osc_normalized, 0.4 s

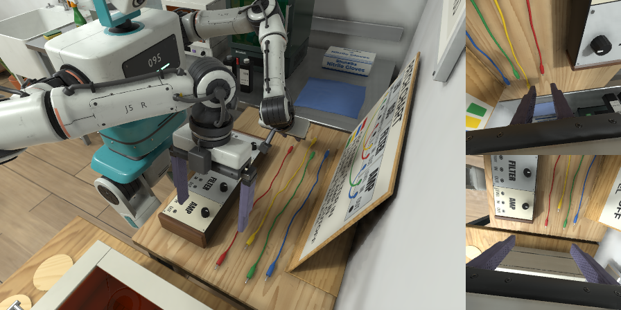R 470 -254 198, 0 -17 -98, 100 0 0, 128. L 489 172 77, 0 64 -76, -100 0 0, 34. Base. Camera 683 -510 657, -38 62 -69, 87 49 -4

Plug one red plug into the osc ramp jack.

[0.000, 0.000, 0.000, 0.000, 0.000, 0.000, -1.00, -0.015, 0.013, -0.225, 0.002, 0.004, -0.029, 0.56, 0.000, 0.000, 0.000]
